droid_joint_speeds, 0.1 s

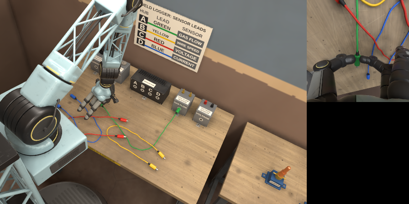R joints -5 54 14 127 -43 4 -120, 475 178 47, -10 12 -99, -99 6 11, 8, tips 0 -18 157, 30 112 168, 0 13 159, -30 112 168. Torso joints 716. Base. Camera -102 -538 1227, 53 35 -77, 67 -73 13

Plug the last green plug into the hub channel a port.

[0.53, -0.02, 0.38, -0.23, 1.00, 0.48, -0.44, 1.00, 0.000, 0.000, 0.000, 0.000, 0.000, 0.000, 0.000, 0.000, 0.000, 0.000, 0.000, 0.000, 0.005, 0.000, 0.000, 0.00]
